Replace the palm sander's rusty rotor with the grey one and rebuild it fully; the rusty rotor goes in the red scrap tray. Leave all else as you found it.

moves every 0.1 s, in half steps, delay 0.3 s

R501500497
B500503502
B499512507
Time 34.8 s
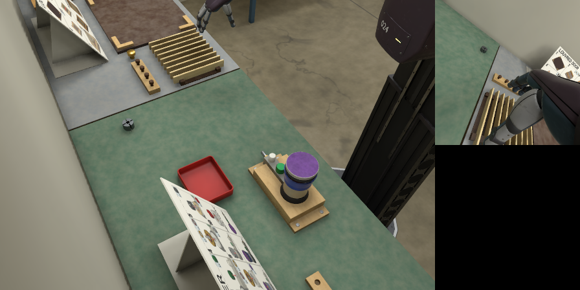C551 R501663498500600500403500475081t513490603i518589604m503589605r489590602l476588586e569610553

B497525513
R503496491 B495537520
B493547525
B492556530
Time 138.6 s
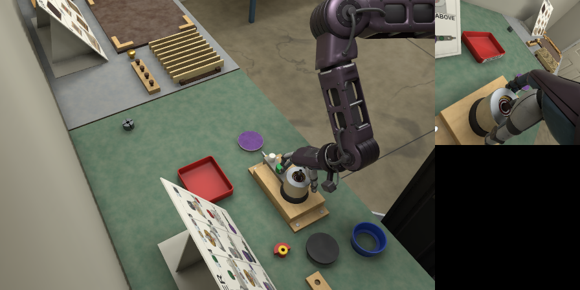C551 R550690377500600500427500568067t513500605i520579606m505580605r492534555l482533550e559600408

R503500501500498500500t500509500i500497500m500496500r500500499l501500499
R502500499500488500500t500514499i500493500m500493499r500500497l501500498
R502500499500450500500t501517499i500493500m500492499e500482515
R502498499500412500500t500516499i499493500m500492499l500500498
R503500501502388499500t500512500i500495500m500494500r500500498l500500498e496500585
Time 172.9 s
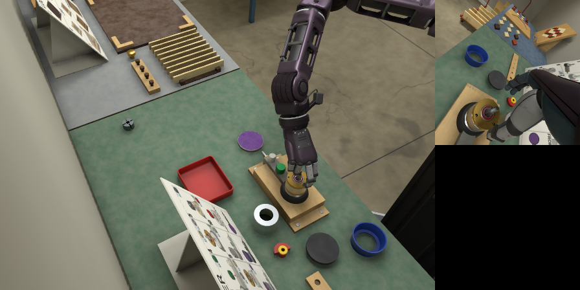C551 R550680376499600500531500405068t513499605i520579605m506580606r492534555l482533550e566605449

hold
R502502499
R501518497499500498500
R499536498
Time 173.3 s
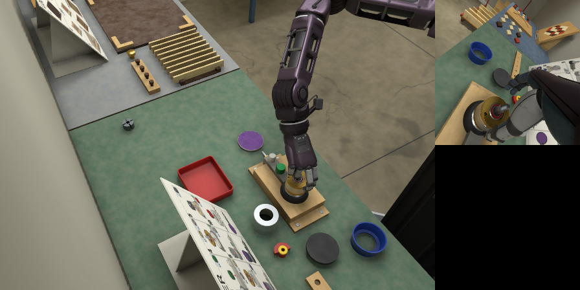C551 R550684377499600500531500405069t513499605i520580605m506580606r492534555l482533550e566608450

R499542498
R501534497
R501518497500502500500
hold
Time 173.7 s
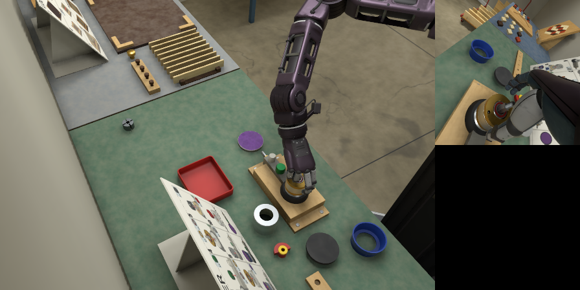C551 R550688376500600500531500405069t513499605i520580605m506580606r492534555l482533550e565610449

hold
Rt500504500i500494501m500496500
hold
Ri500495500m500496500
Rt500503500i500497500m500495500
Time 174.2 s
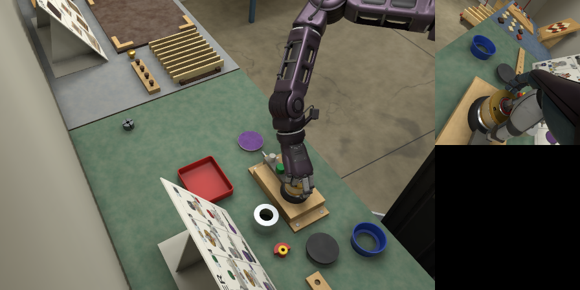C551 R550692376501600500530500405069t513499605i520580605m506580606r492534555l482533550e565613447

Rt500503500i500497500m500495500
Rt500503500i500496500m500495500
Rt500503500m500495500
R504500499t500503500i500496500m500495500
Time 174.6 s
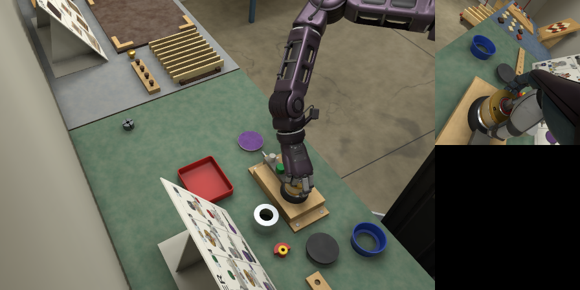C551 R550692376500600500530500405059t513503605i520574606m505575606r492534555l482533550e565612447

Rt500499500i500496500m500494500
Ri500496500m500497500
Ri500498500m500500499
Rt500505500m500498499
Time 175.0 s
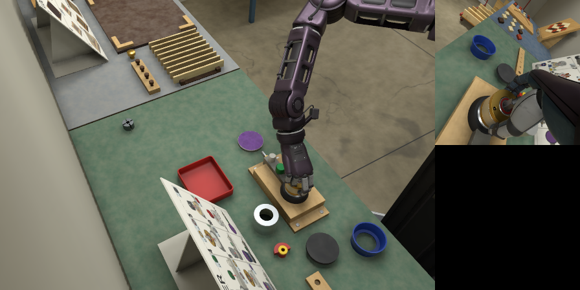C551 R550692376500600500530500405051t513505605i520569606m505569606r492534555l482533550e565612447

Rt500510500i500497500m500495499r500500498l500500498
Rt501513499i499495499m500493499
Ri499494499r500500497l501500498
Rt501513499i499493499m500492498l501500498
R502498499t501512499i500492499m500492498r500500498
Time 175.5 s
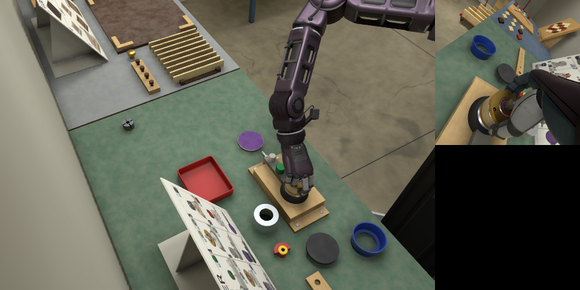C551 R550692376500600500530500405048t512506605i520567606m505567605r492533554l482533549e565613447

R502496499t501512499m500491498r500500498l500500498
R502488499r500500498l500500498
R502478499r500500498
R504470499t502514499m499492498r500500498l500500498
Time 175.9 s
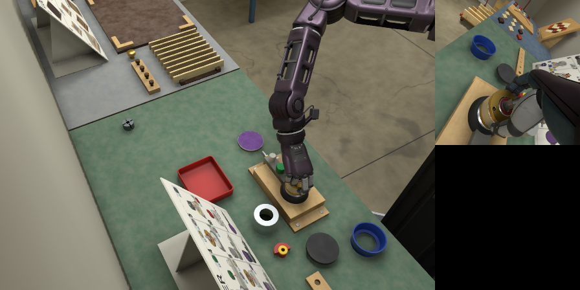C551 R550692376500600500531500405044t512508604i520565605m506564605r492533552l483533547e565613447

R504468499
R502462499
R502456499
R502446499m500492499r500501499l500501499
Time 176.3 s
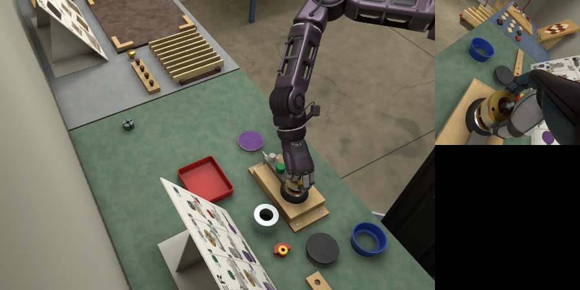C551 R550687376500600500531500405046t512506604i520565605m505564605r492533549l483533544e565610449

R504436499
R504444499e504468505
R502466499
Rm500492498r499501499l500501500
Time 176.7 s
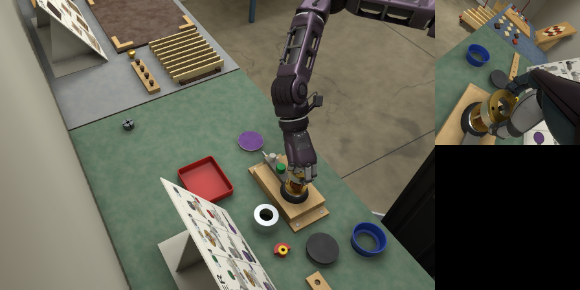C551 R550680376500600500530499405047t513505604i520566605m505565606r492534548l482533544e566608451

hold
hold
R504498499
R509498503
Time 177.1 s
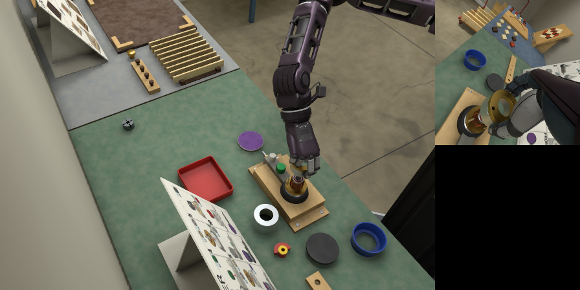C551 R550674376500600500530500405047t513505605i520566605m505564606r491535547l482534543e567603452

R538500528501508502500e525510546
R569504558501518502500e553522588
R586518573499528504500e569530604
R585536569499530504500e570532587
R566558548499524503500e551530555
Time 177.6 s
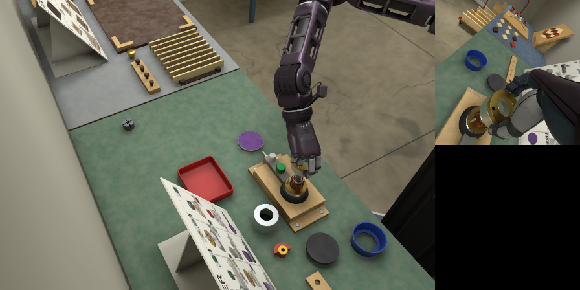C551 R552674378500600500529500404047t513505604i520566605m505564606r491535547l482534543e568604454

R545578530500518500500e528534527
R523590514500516500500e504534501
R511596507501514502500e489534485
R505596503501512502500t499516499i498492499r500501500e478534471
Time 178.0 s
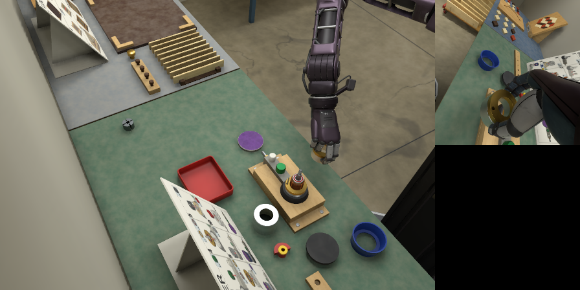C551 R567681391497600499512500401047t514505605i520566605m505564606r491535547l482534543e580610471

R502590499501510502500
R503566497
R503542497
R502518499501502502500
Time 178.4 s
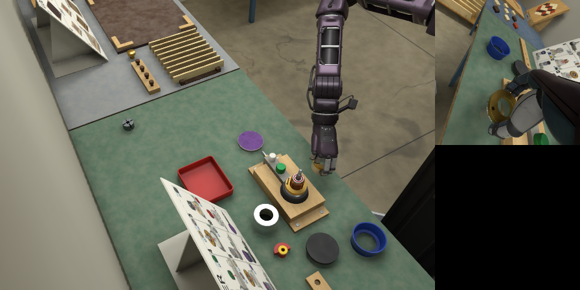C551 R570699393497600500502500400047t513505605i520566605m505565606r491535547l482534543e579616469

R502506499
hold
hold
hold
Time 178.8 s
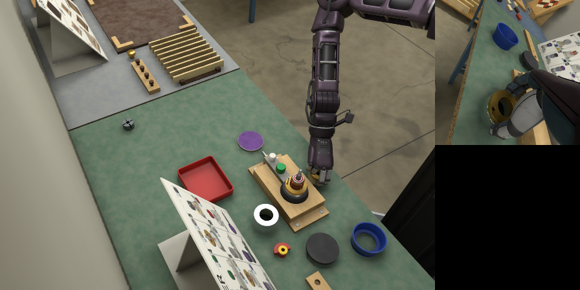C551 R570709393497600500499500400047t512505604i519566605m505565606r491536547l482535543e577622465

hold
R499500498
hold
R499500498
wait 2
Rt500508500i500496500m500496499
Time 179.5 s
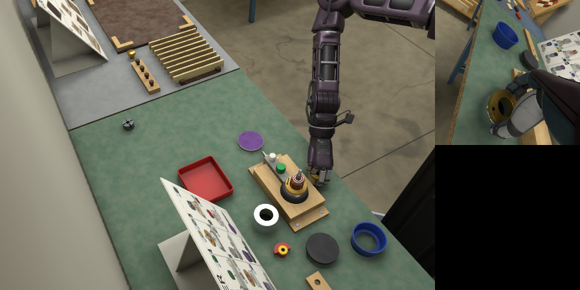C551 R570709393496600500499500400045t512506605i519565605m505563606r491536547l482535543e577622465

Rt500501500i500499500m500499500
Rt500499500i500502500m500502500
Rt500497500i500504500m500504500
Rt500491500i500512500m500515500r500500501l500500501
Rt500490500i500513500m500515500r500499504l500499503
Rt500497500i500509500m500510499r500499503l500499502
Rt500503500i500503500m500503499r500499505l500499504
R501488497r500499504
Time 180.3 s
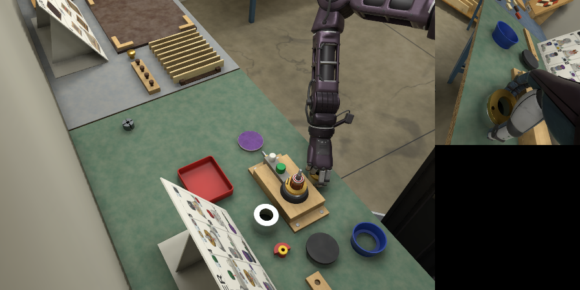C551 R569709393496600500499500400064t512498605i520575606m505574606r491536548l482534544e577622465

R501468497r500499504l500499503
R502450499r500500502l500500501
R504442499r500500501l501500501
R504452499r500500501l501500501
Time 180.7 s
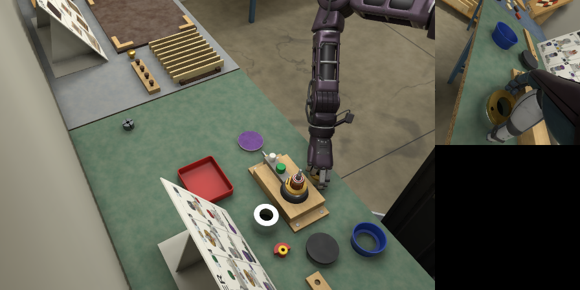C551 R569708393496600500499500400069t512499605i520580606m505580605r492534554l482533548e577621465

hold
R501492497
hold
hold
